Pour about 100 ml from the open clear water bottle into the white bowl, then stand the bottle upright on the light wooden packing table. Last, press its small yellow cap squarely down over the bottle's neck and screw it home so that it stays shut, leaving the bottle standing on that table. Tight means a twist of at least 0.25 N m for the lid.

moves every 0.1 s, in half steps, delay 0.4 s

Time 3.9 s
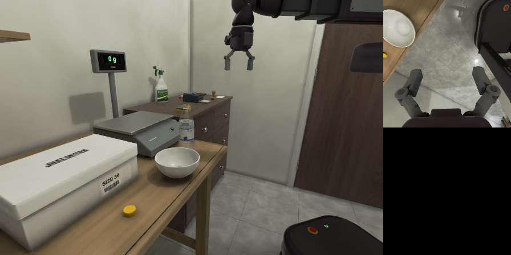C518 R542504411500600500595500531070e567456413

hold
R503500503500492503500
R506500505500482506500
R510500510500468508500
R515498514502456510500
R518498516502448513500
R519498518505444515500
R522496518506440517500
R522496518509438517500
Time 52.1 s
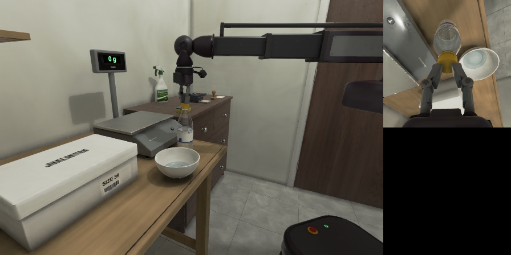C518 R497534433500600500567500426022e522485433

hold
hold
R497500500
hold
hold
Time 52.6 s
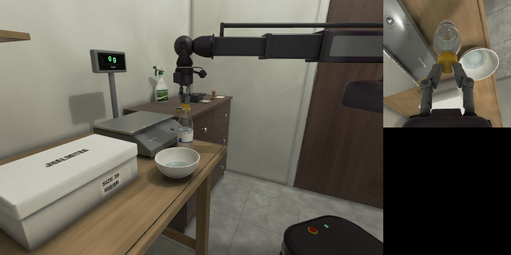C518 R497534433500600500567500426026e522485433

hold
hold
hold
hold
hold
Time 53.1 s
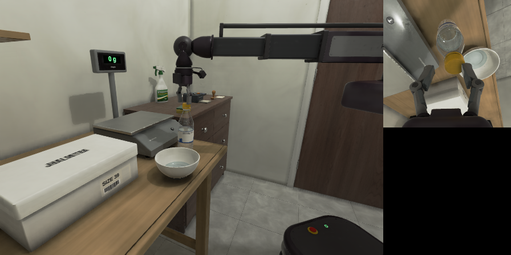C518 R497534433500600500567500426044e522485433

R500498500
R500488500e501488499
R500470500e500472500
R500456500e500458500
R500452500e500454500
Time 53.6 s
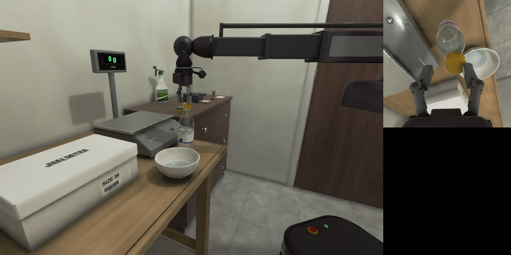C518 R497534433500600500567500426045e522485433

R500460500e500460500
R500476500e500476500
hold
R499500501
hold
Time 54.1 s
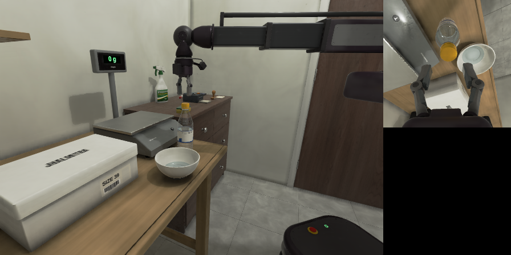C518 R497525433500600500567500426045e522477433

hold
hold
hold
hold
hold
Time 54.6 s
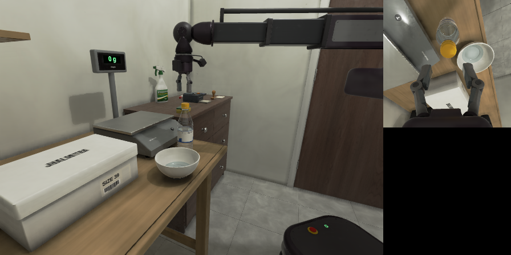C518 R497523433500600500567500426045e522474433

hold
hold
hold
hold
hold
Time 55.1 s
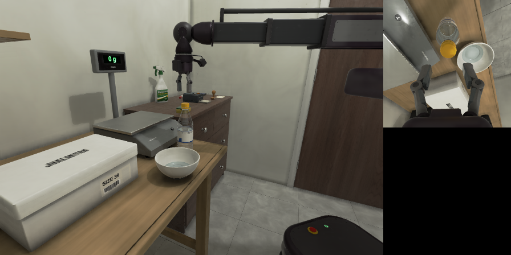C518 R497523433500600500567500426045e522474433

hold
hold
hold
hold
hold
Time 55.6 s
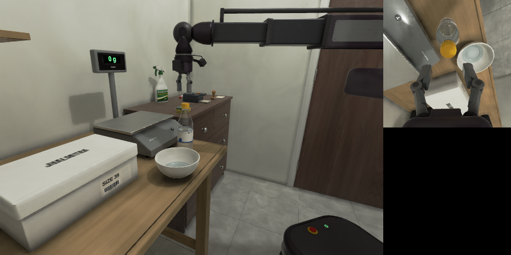C518 R497523433500600500567500426045e522474433

hold
hold
hold
hold
hold
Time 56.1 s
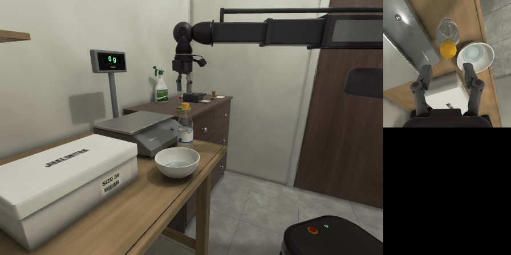C518 R497523433500600500567500426045e522474433

done
